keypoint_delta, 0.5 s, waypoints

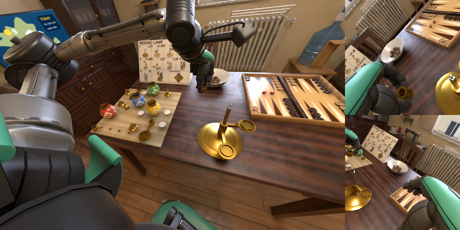R 434 129 133, -36 92 13, -12 -19 98, 96, tips 15 -12 123, 21 106 124, 4 106 125, -13 107 122, -28 104 102. L 77 223 338, -1 100 1, -53 0 -85, 21, tips 14 -29 124, 23 -65 125, 6 -65 125, -10 -43 56, -22 -42 51. Base. Head 35 37. Camera 476, -8 72 69, 99 11 0

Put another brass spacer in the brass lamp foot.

R500500500t500500500 L579496446505501516500501482t501488497i499506498m500506498r500500500l500500500 B500500500
